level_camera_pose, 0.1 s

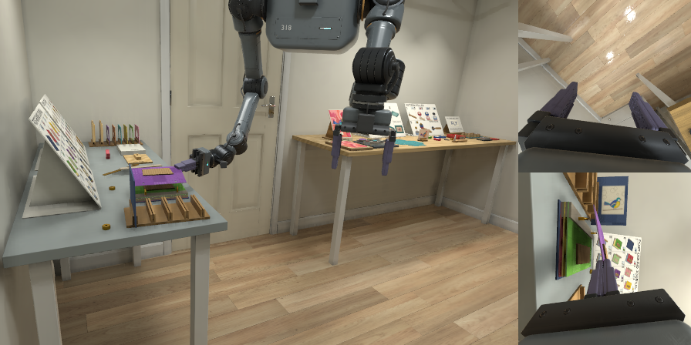R -263 319 1156, -66 9 -74, 9 -98 -19, 1. L 229 170 717, 0 100 0, 95 0 -31, 94. Base. Camera 397, 2 27 96, 100 -6 0
R434580539434509426509402481001 L557542429500600500595500469094 B500500500

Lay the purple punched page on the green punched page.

R435580539434509425509402481000
